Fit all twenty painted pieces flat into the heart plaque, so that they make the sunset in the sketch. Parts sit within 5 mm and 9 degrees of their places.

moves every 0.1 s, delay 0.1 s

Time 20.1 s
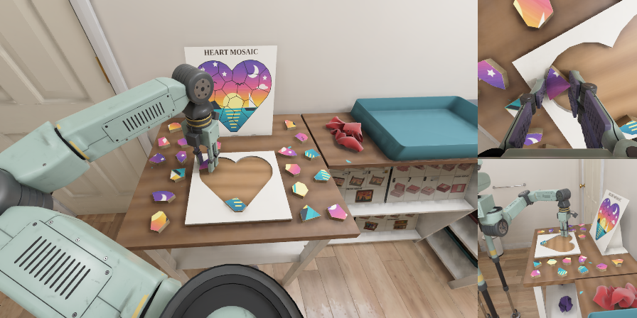C545 R479607349500600500592500460037e422557280 E495546

hold
R500496500
R500489500
R504485501500499500500
R511487502500497500500
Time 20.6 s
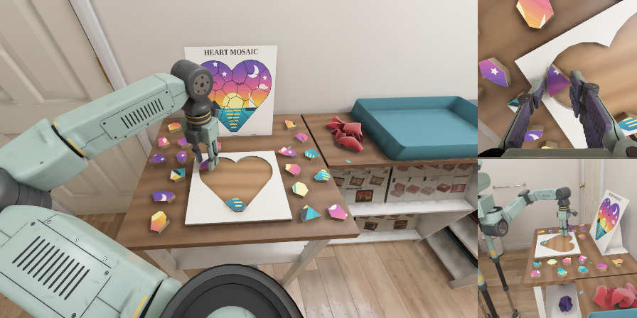C545 R479603349500600500592500460039e423555280 E495546

R523493504500494500516
R538497507500489500500
R551500510500485500500
R560500511500482500500
R565500512500480500500
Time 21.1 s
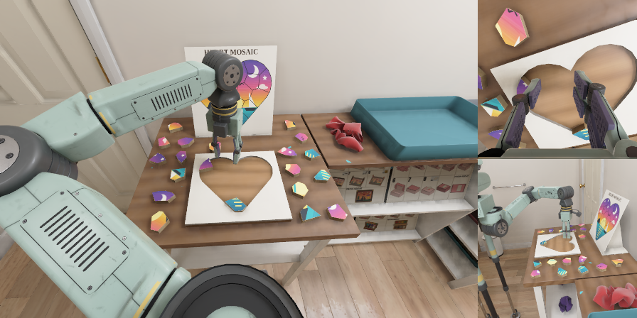C545 R498601353500600499598500479053e430549290 E495546

R566500512501480500500e540499546
R567500512501480500500e543505546
R567501512500480499500e548499540
R566500512501480499500e551497534
R567499512501480500500e554507535
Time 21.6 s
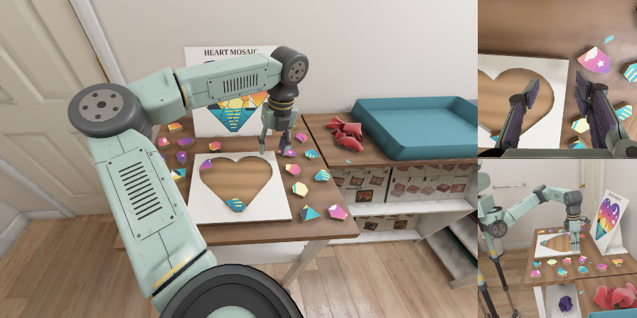C546 R534601360500600499599501516055e453546314 E495546

R564501512501481500500e554508530
R556505510501483499500
R544508508501487499500
R528512506501491499500
R515512503
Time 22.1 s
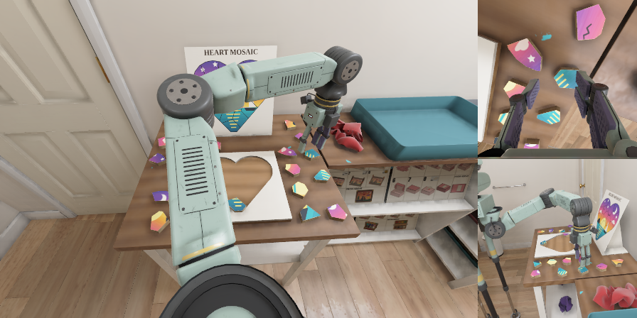C545 R564603365499600499589501545055e480548328 E495546

R505506502
R501501501500500500500
R499500500
hold
hold
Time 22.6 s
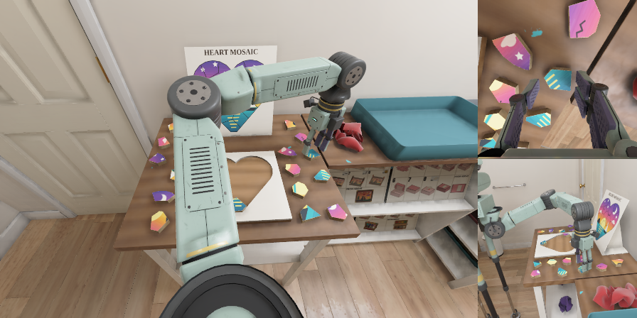C545 R566605366500600499588501547055e484549330 E495546

hold
R500499501
hold
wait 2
R500505500500499500500
R500510501
